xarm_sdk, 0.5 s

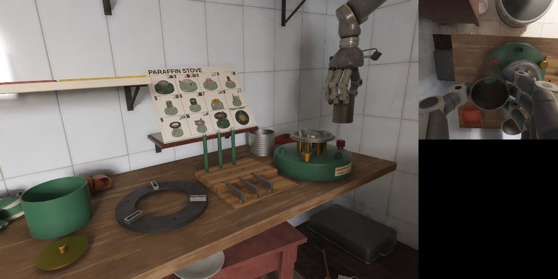R 705 -124 256, 0 0 -100, -35 94 0, 61, tips 0 -41 176, 30 32 178, 0 44 178, -30 31 178. Base. Camera -77 487 355, 96 -12 -25, -14 -99 -6
arm.set_servo_cartesian([704.9, -123.9, 255.6, 179.8, -0.1, -159.8])
arm.set_gripper_position(343)
arm.move_thumb(0.0, -41.1, 175.7)
arm.move_index(30.3, 32.3, 177.8)
arm.move_middle(0.0, 43.7, 178.4)
arm.move_ring(-30.3, 31.1, 177.6)
base.move(0.0, 0.0, 0.0)

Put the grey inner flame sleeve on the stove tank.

arm.set_servo_cartesian([702.7, -40.0, 254.8, 179.6, -0.2, -159.7])
arm.set_gripper_position(260)
arm.move_thumb(0.0, -27.0, 173.0)
arm.move_index(30.3, 26.9, 176.7)
arm.move_middle(0.0, 28.3, 176.4)
arm.move_ring(-30.3, 26.3, 176.6)
